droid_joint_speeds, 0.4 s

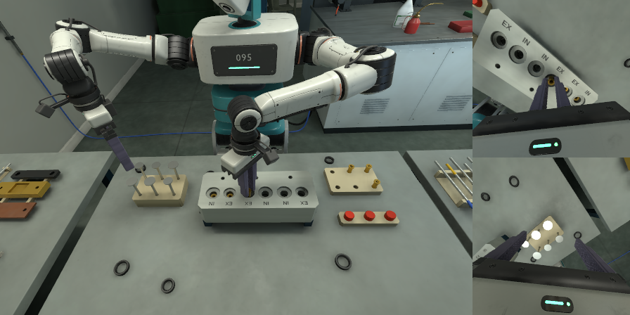R joints 135 64 -125 105 -71 92 -100, 419 -356 227, 0 0 -100, -71 -71 0, 128. L joints 101 14 -100 86 -79 83 -58, 468 22 138, 0 0 -100, 78 -63 0, 17. Torso joints 347. Base. Camera 861 58 664, -70 -11 -71, -9 99 -7

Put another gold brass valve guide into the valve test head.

[0.00, 0.00, 0.00, 0.00, 0.00, 0.00, 0.00, 0.00, -0.02, 0.00, -0.01, 0.01, -0.02, -0.02, 0.01, 0.72, 0.000, 0.000, 0.000, 0.000]
